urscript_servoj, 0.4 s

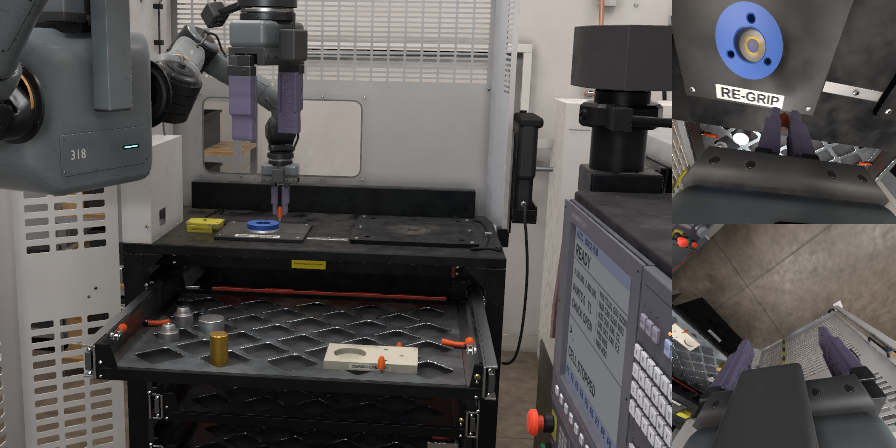R joints 139 13 -147 62 -84 60 117, 579 -276 1628, 0 0 -100, 0 -100 0, 94. L joints 61 126 -102 78 -56 24 -21, -19 787 1295, 0 0 -100, 94 35 0, 15. Torso joints 785. Base. Camera 1120 -1177 1726, -44 88 -20, 89 45 2
servoj([2.4321, 0.2274, -2.5610, 1.0851, -1.4575, 1.0437, 2.0455]) # right
rq_move(0) # right
servoj([1.0604, 2.1935, -1.7880, 1.3687, -0.9855, 0.4117, -0.3723]) # left
rq_move(216) # left
set_torso([0.785])
set_base([0.000, 0.000, 0.0000])

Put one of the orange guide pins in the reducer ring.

servoj([2.4322, 0.2263, -2.5622, 1.0842, -1.4579, 1.0443, 2.0445]) # right
servoj([1.0302, 2.0512, -1.9766, 0.9433, -0.9065, 0.6923, -0.5537]) # left
rq_move(255) # left
set_base([0.000, 0.000, -0.0003])
